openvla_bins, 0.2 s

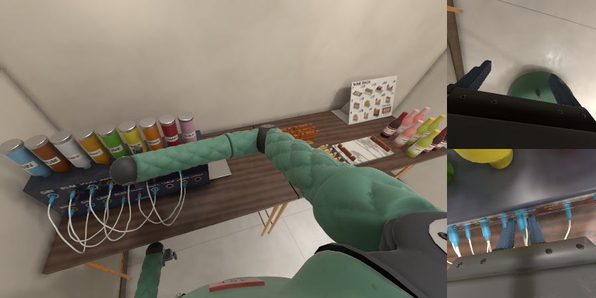R -325 119 721, -14 25 96, 96 -21 19, 26. L -341 657 1003, 0 69 72, 96 -20 19, 110. Base. Camera 1608, 0 -69 -72

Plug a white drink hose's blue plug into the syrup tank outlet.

129 124 113 128 128 128 60 128 128 128 128 128 128 255 128 128 128
